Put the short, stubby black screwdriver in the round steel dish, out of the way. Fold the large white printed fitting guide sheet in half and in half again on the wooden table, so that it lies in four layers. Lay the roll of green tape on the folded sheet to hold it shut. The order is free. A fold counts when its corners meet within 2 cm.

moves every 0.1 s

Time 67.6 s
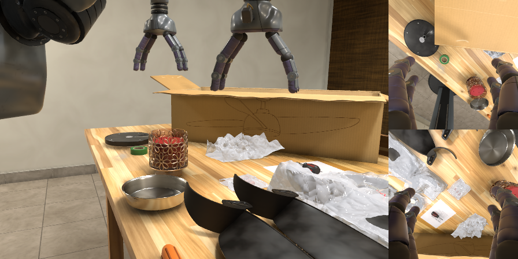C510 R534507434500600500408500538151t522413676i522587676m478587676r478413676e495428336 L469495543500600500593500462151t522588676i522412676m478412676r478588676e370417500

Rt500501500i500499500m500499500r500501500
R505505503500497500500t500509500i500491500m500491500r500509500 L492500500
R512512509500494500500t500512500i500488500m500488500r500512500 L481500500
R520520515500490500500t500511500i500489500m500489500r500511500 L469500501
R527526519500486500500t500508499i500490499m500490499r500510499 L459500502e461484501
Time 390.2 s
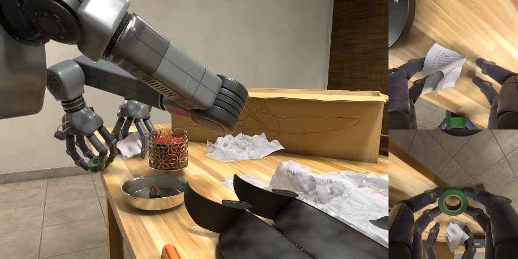C510 R427566480519593530408507539035t523473676i522527675m478531675r478468675e513517424 L448567520501600500584499446095t522558677i522444677m478443676r478556676e365430512

Lt500507499
hold
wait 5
L499496500
L498488501
L498481501
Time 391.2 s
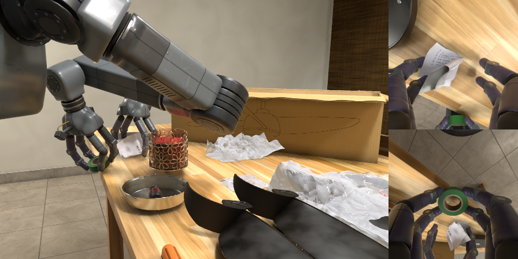C510 R427566480519593530408506539035t523473676i522527675m478531675r478468675e513517424 L447565520501600500584499446104t522562676i522439676m478439676r478561676e364429511

L498478501
L497476502499500499500
L497471502498500498500e481487498
L497469502498500497500
L497474501
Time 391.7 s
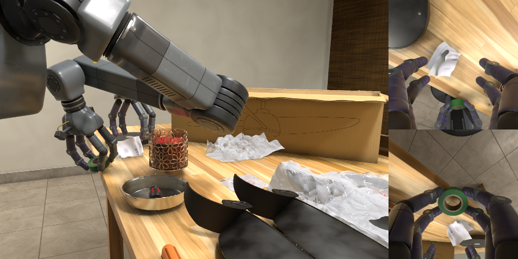C510 R427566480519593530408506539035t523473676i522527675m478531675r478468675e513517424 L446550521505600498584495446104t522562676i522439676m478439676r478561676e355422510

L498483500499500499500
hold
hold
hold
L500499500
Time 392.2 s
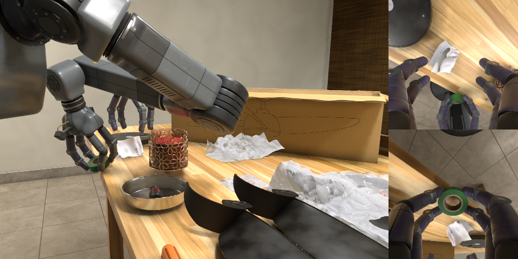C510 R427566480519593530408506539035t523473676i522527675m478531675r478468675e513517424 L446546521506600497584494446104t522562676i522439676m478439676r478561676e352421510

R500499502499498500500 L498499501499501499500t500493500i500504500m500505500r500495500
R502496506497495500500 L495500505498503497500
R503494511494491500500 L492501507497505495500i500504500m500505500r500495500
R504493515491488500500 L491501508497506494500i500504500m500505500r500495500
R505491517490486500500 L490501508497506494500i500504500m500505500r500495500
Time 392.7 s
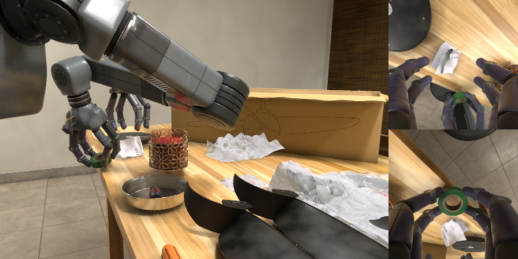C510 R428564484516596524404509527035t523473676i522527675m478531675r478468675e514515426 L443546524512599493580486441093t522555676i522443676m478444676r478556676e344424513

R505490518489486500500 L490501508497506494500i500504500m500505500r500495500
R505491518489486501500 L491500508497506494500t500498500i500505500m500505500r500495500
R507493518491486501500 L492500508496506495500t500496500i500505500m500505500r500495500
R508495517493486501500 L492500507496507495500t500495500i500505500m500505500r500495500
R509498515495488501500 L492500508497507494500t500495500i500505500m500505500r500495500
